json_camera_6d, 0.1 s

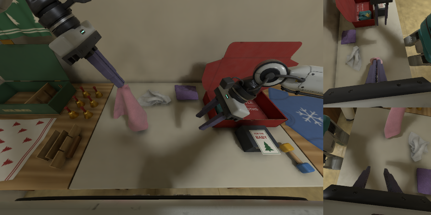R 170 59 462, -42 58 70, 1 -77 64, 51. L -145 -86 369, 42 57 71, 5 77 -64, 4. Base. Head 0 50. Camera 551, 0 -64 -77
{"right": {"position": [0.170, 0.059, 0.462], "rotation": [-0.907, -0.273, -0.320, 0.007, -0.770, 0.638], "gripper": 0.051}, "left": {"position": [-0.145, -0.086, 0.369], "rotation": [0.906, -0.304, -0.294, 0.049, 0.765, -0.642], "gripper": 0.004}, "base": [0.000, 0.000, 0.000], "head": [-0.001, 0.872]}

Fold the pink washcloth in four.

{"right": {"position": [0.170, 0.059, 0.462], "rotation": [-0.907, -0.274, -0.319, 0.008, -0.770, 0.638], "gripper": 0.051}, "left": {"position": [-0.122, -0.078, 0.353], "rotation": [0.892, -0.303, -0.336, 0.014, 0.760, -0.650], "gripper": 0.006}, "base": [0.000, 0.000, 0.000], "head": [-0.002, 0.870]}
